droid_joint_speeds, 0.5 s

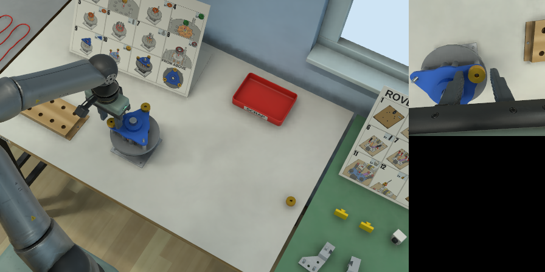R joints -81 40 -79 113 44 65 165, 450 166 959, 0 0 -100, 4 100 0, 40. Torso joints 471. Base. Camera -184 -446 2303, 46 24 -86, 51 -86 3

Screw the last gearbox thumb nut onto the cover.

[0.22, -0.21, -0.08, -0.06, -0.26, 0.06, -0.77, 0.64, 0.000, 0.000, 0.000, 0.000]
